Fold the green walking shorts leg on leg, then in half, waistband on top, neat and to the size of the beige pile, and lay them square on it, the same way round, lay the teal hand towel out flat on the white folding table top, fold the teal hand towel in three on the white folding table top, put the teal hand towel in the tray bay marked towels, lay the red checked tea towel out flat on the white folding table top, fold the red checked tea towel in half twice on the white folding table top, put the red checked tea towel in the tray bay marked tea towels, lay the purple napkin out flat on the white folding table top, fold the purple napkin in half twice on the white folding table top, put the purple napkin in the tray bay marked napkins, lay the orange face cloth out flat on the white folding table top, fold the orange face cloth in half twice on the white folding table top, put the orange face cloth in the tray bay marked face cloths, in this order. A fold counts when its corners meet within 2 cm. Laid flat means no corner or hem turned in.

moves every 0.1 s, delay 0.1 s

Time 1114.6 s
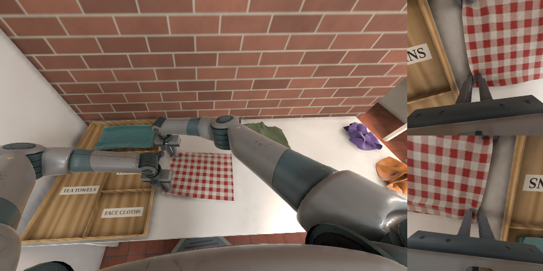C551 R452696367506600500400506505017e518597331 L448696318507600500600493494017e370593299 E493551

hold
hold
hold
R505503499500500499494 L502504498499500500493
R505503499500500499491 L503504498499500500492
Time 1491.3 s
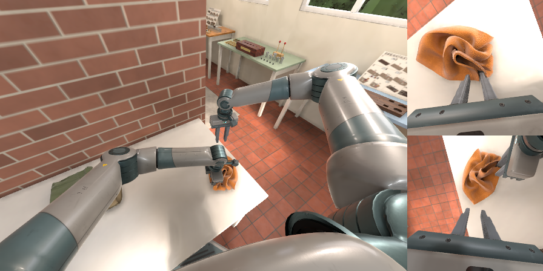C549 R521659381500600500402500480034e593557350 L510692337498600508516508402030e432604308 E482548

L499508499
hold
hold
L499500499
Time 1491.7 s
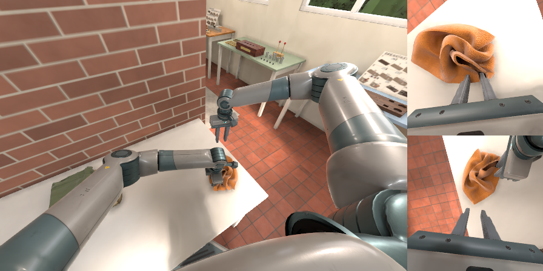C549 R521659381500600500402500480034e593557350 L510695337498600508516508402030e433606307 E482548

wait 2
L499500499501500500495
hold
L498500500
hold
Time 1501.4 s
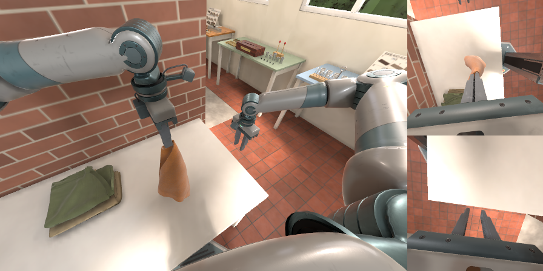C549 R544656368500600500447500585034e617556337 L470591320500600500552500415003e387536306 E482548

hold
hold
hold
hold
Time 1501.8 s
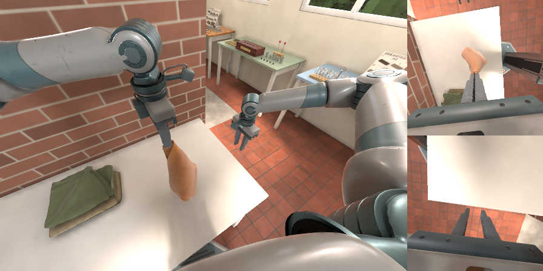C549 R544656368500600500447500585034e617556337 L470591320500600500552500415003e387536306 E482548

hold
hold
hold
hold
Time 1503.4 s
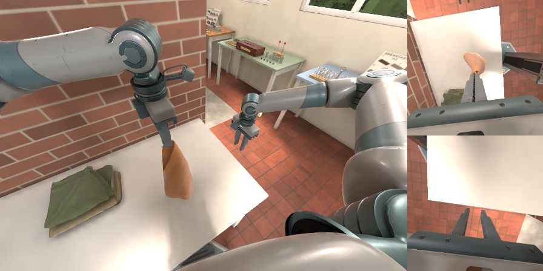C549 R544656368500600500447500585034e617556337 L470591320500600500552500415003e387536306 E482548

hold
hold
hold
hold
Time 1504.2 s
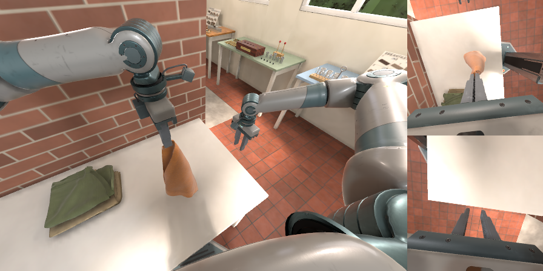C549 R544657368500600500447500585034e615556336 L469591320500600500552500415003e385536305 E482548

B490526507
B487534509
B484541512
B482546513
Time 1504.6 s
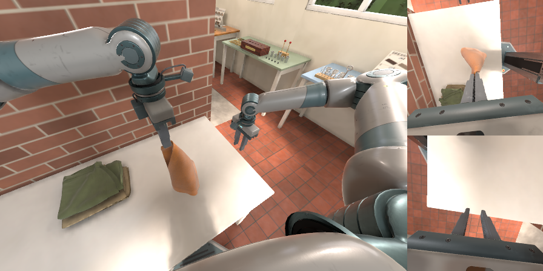C549 R543656367500600500447500585034e616556337 L469591319500600500552500415003e385536305 E482548

B480551515
B478556516
B476560517
B475563518
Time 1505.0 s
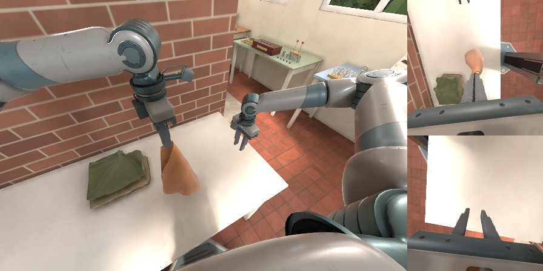C549 R544656368500600500447500585034e616556337 L469591319500600500552500415003e386536305 E482548

B474566519
B473567519
B473567519
B474566519
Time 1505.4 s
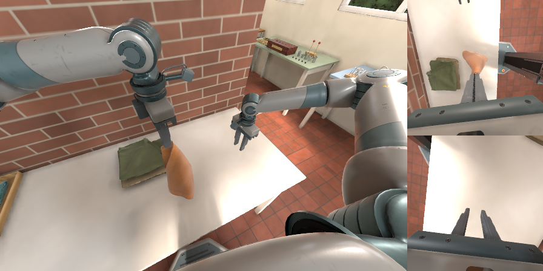C549 R544656368500600500447500585034e617556337 L470591320500600500552500415003e387536306 E482548

B475565518
B475562518
B476559517
B478554516
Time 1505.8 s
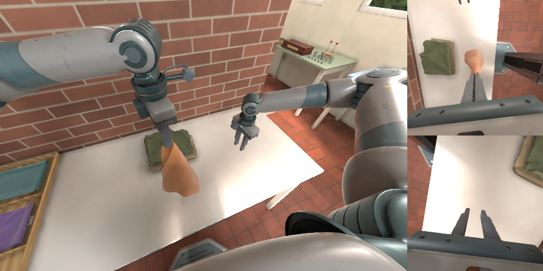C549 R544656368500600500447500585034e617556337 L470591320500600500552500415003e388536306 E482548

B481550514
B483544512
B486538510
B488531509
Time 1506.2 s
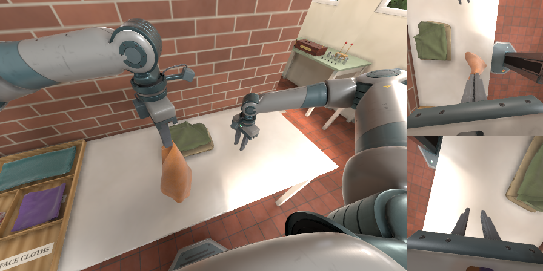C549 R545656368500600500447500585034e616556337 L470591320500600500552500415003e386536305 E482548

B491524507
B494516505
B497508502
hold
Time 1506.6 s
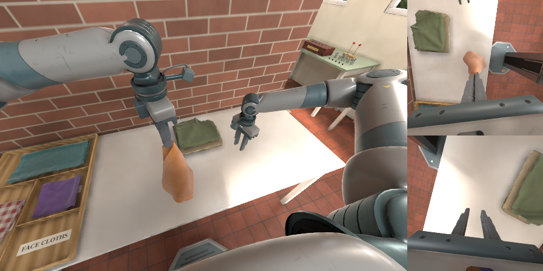C549 R545656368500600500447500585034e618556338 L470591320500600500552500415003e388536307 E482548

hold
hold
hold
hold
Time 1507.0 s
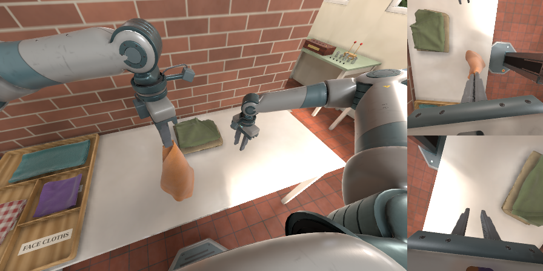C549 R544657368500600500447500585034e616556337 L470591320500600500552500415003e387536306 E482548

hold
hold
hold
hold
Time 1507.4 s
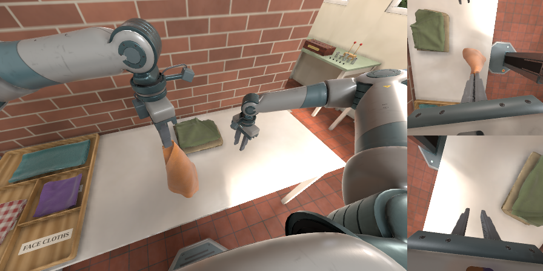C549 R544656368500600500447500585034e617556338 L470591320500600500552500415003e387536306 E482548

hold
hold
E502501
E519502
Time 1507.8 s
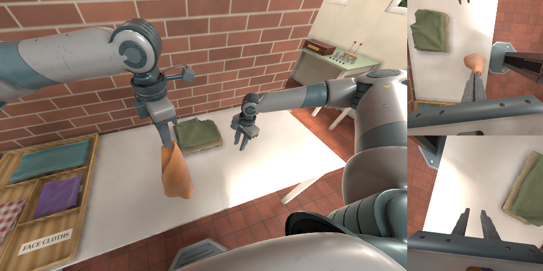C549 R544656368500600500447500585034e617556337 L470591320500600500552500415003e387536306 E482548

E548504
E577506
E591507
E583506
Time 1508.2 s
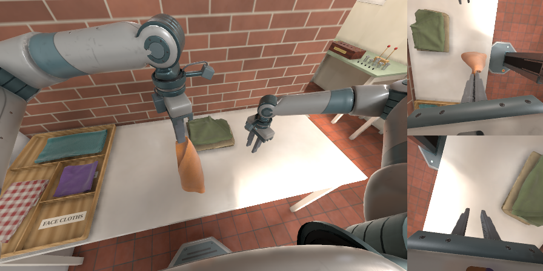C549 R565656359500600500461500592034e632556318 L484590323500600500538500408003e400536322 E491549

E555504
hold
hold
hold
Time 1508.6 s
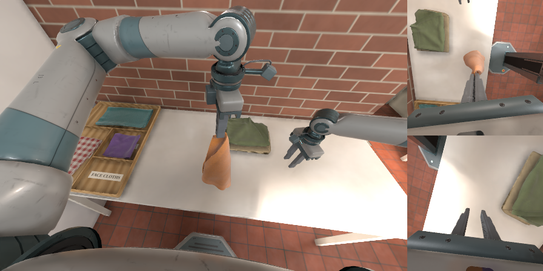C551 R599656335500600500489500599034e651555277 L511590323500600500511500401003e430535346 E507550

hold
hold
hold
hold
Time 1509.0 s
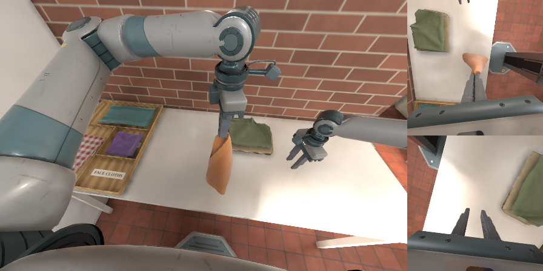C551 R600656334500600500490500599034e652555275 L512590323500600500510500400003e432535347 E508550

hold
hold
hold
hold
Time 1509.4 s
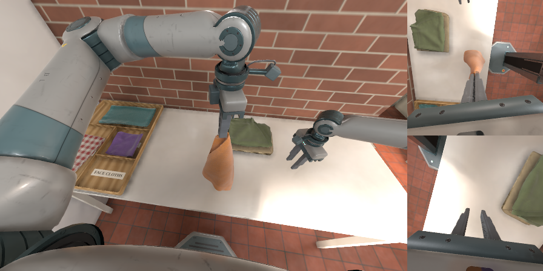C551 R600656334500600500490500599034e652555275 L512590323500600500510500400003e432535347 E508550

hold
hold
hold
hold
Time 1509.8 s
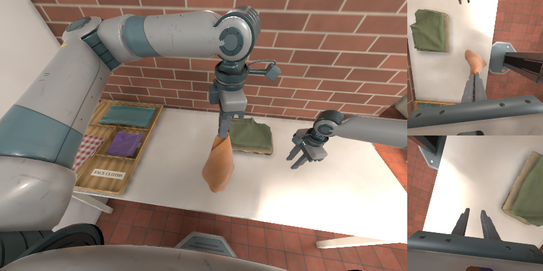C551 R600656334500600500490500599034e652555275 L512590323500600500510500400003e432535347 E508550

hold
hold
hold
L495505499
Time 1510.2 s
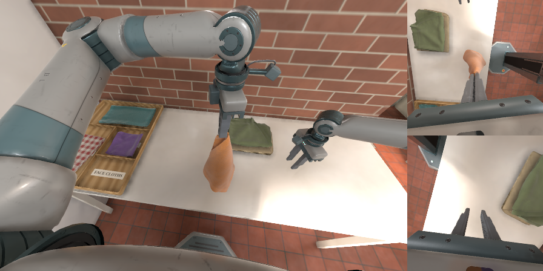C551 R600656334500600500490500599034e652555275 L512590323500600500510500400003e432535347 E508550

L490512500500501500500
L483521501
L478526503500502500500
L474530504500502500500
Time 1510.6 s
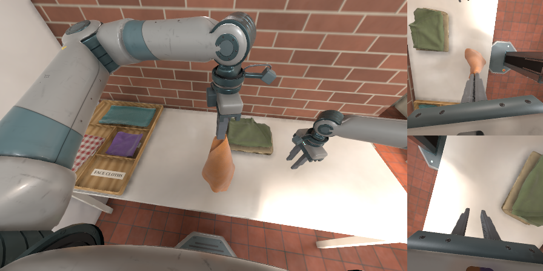C551 R600656334500600500490500599034e652555275 L510593324500600500509500400003e429537347 E508550

L472530505500502500500
L471530505500502500500
L471529505500503500500
L470530505500503500500
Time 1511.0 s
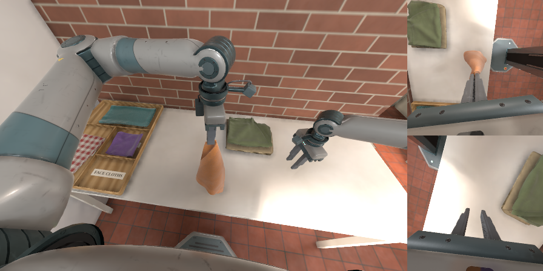C551 R600655334500600500490500599034e652555275 L501604326500600500506500400003e418547347 E508550

L470529505500503500500
L470528505500503500500
L469527506500503500500
L469527506500503500500
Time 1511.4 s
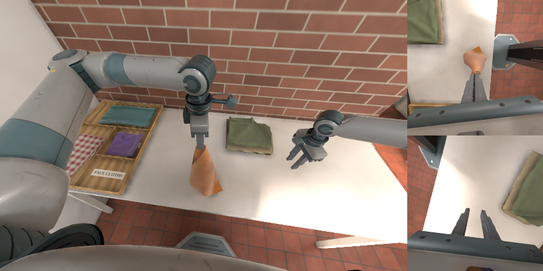C551 R600656334500600500490500599034e652555275 L492613328500600500503500400003e408554344 E508550

L469527507501503500500
L469528507501503501500
L469527507500503500500
L469525507500503500500
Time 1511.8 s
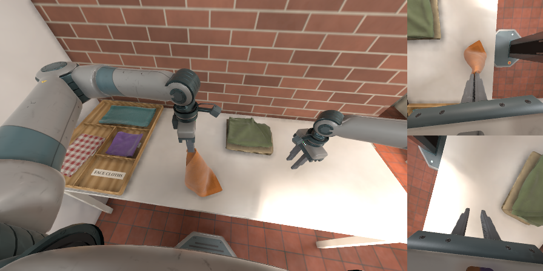C551 R600655334500600500490500599034e652555275 L484621330500600500500500400003e400558342 E508550

L469523507500503500500
L468523507500504500500
L468523508
L472520507501503500500
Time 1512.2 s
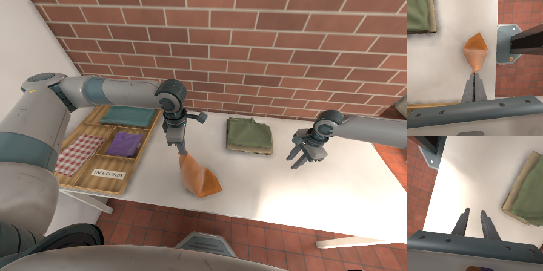C551 R600655334500600500490500599034e652555275 L475629332500600500496500400003e390563337 E508550

L477516506501502500500
L485510503
hold
hold
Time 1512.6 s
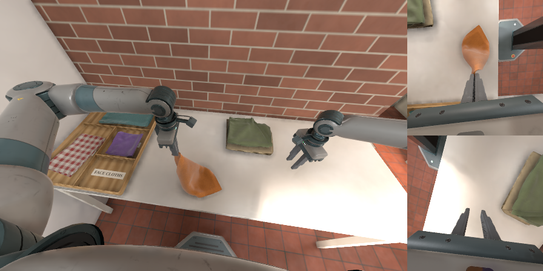C551 R600655334500600500490500599034e652555275 L467635335500600500494500400003e382566332 E508550

L499499499500501500500
hold
hold
hold
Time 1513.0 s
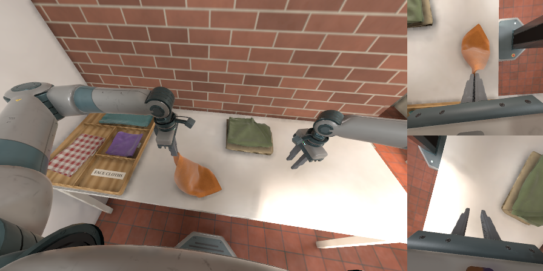C551 R600656334500600500490500599034e652555275 L467635335500600500493500400003e382566331 E508550

hold
hold
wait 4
L499502506500503500500
L498506514500506500500
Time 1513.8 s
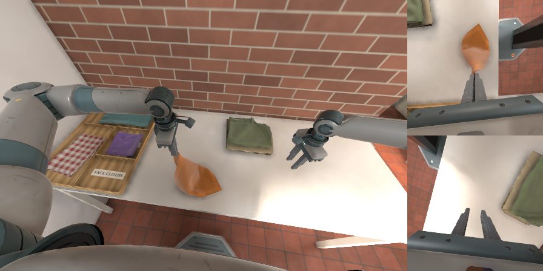C551 R600655334500600500490500599034e652555275 L467635335500600500493500400003e382566331 E508550

L498510523500510500500
L497513529500512500500e502501501
L496514532501514500500
L494516533501515500500
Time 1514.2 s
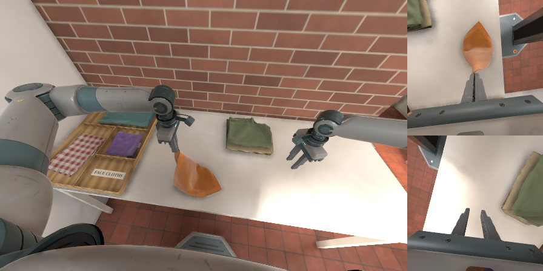C551 R600655334500600500490500599034e652555275 L466638342500600499483499401003e382567331 E508550

L493518531501514500500
L491520530501513500500
L490522528501512500500
L488523527501512500500
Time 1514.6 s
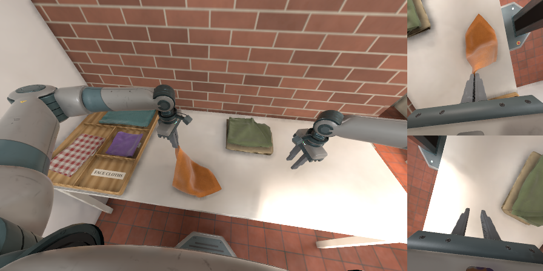C551 R600656334500600500490500599034e652555275 L464645353500600500467500406003e382569331 E508550

L486523525501512500500
L485522524501512500500
L484522524500512500500
L484522524500512500500
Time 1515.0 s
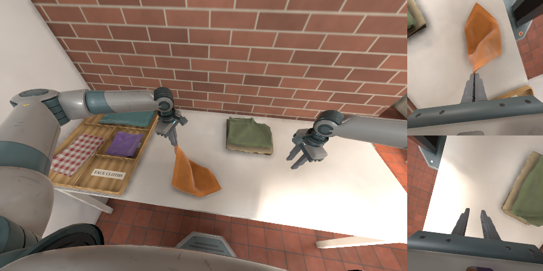C551 R600656334500600500490500599034e652555275 L460652361500600500455500411003e382571330 E508550

L484522525501511499500
L484522524501511499500
L482523524501511500500
L480524524501511500500
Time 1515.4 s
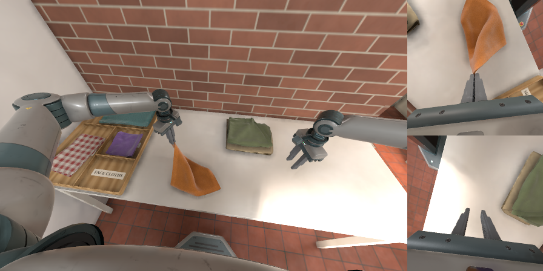C551 R600656334500600500490500599034e652555275 L455660369500600500445500417003e381574329 E508550

L480524524501511500500
L480523523501510500500
L481522522501510500500
L480522522501510500500
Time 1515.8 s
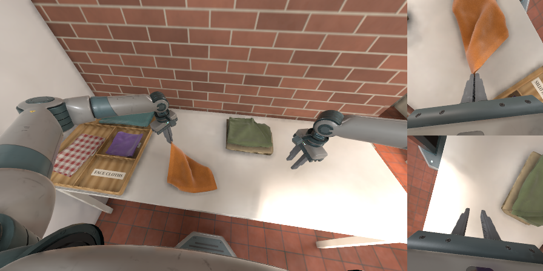C551 R600656334500600500490500599034e652555275 L449666376500600500437500423003e381576329 E508550

L480521522501510500500e507506503
L480521522501509500500
L481521522501509500500
L481521521500508500500
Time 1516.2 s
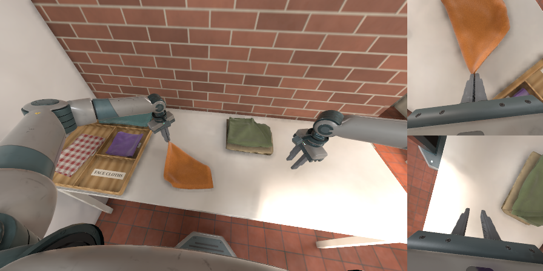C551 R600656334500600500490500599034e652555275 L443673383500600500429500429003e382578329 E508550

L483519518500507500500
L485516514501506500500
L490510509
L495505504501502500500
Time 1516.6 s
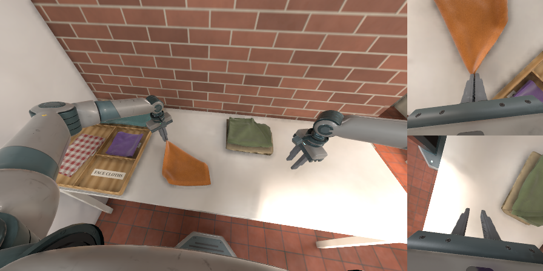C551 R600656334500600500490500599034e652555275 L438680389500600500424500435003e384581329 E508550

L498501501
hold
hold
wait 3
L500499499
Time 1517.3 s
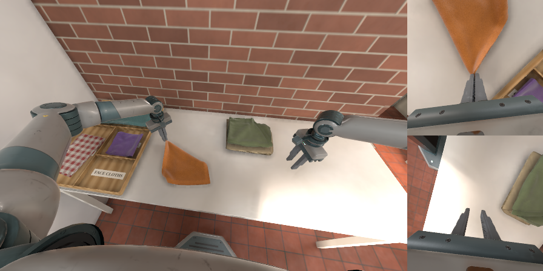C551 R600656334500600500490500599034e652555275 L438681390500600500423500436003e385582330 E508550

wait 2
L501499499
L502499499 B500501500
L503499499 B500503500
L504499499 B499504500
L505499499 B499505500
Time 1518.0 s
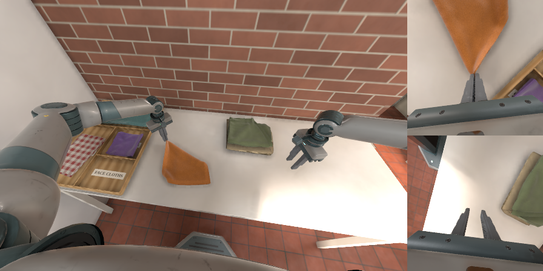C551 R600656334500600500490500599034e652555275 L438681390500600500423500436003e385582330 E508550

L507499499 B499506500
L509499499 B499508500
L511499499 B499509500
L512499499 B499510500
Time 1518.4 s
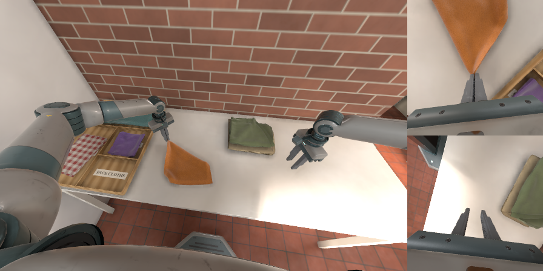C551 R600656334500600500490500599034e652555275 L441681390500600500423500436003e387582331 E508550

L513499499 B498511500
L515499499 B498512500
L516499499 B498513500
L518499499 B498514500
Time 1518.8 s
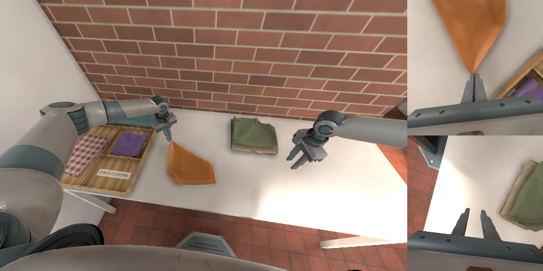C551 R600656334500600500490500599034e653555275 L445680390500600500423500436003e390582332 E508550

L518500500 B498515500
L519499500 B498515500
L520499499 B498516500
L521499499e519500509 B497516500
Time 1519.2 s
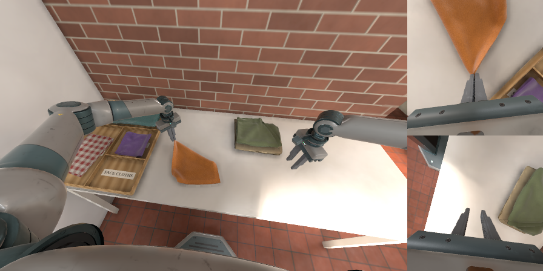C551 R600656334500600500490500599034e652555275 L452681390500600500424500436003e394584334 E508550

L522499499 B497517500
L522499499 B498517500
L522499499 B498517500
L523499500 B497517501
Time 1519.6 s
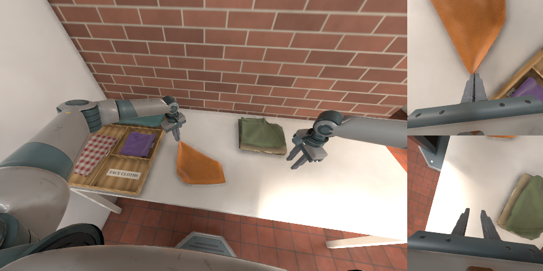C551 R600656334500600500490500599034e652555275 L459681390500600500423500436003e399584336 E508550

L523499500 B497517501
L522498499 B498517500
L521499499 B498516499
L521499499 B498516500
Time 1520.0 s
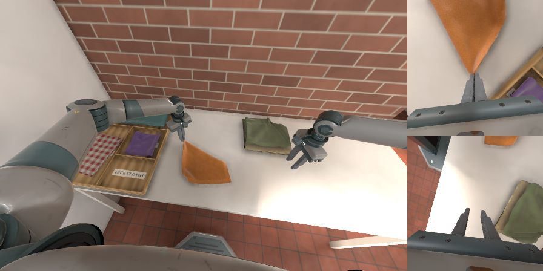C551 R600656334500600500490500599034e653555275 L465681390500600500424500436003e404584338 E508550

L521499499 B498516500
L520499499 B498515500
L519499500 B497514500
L518499499 B498513500
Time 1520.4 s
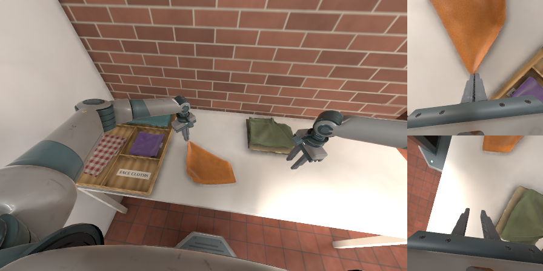C551 R600656334500600500490500599034e653555275 L472681390500600500423500436003e409585339 E508550

L517498499 B498513500
L517499499 B498512500
L515499500 B498511500
L513499499 B499510500
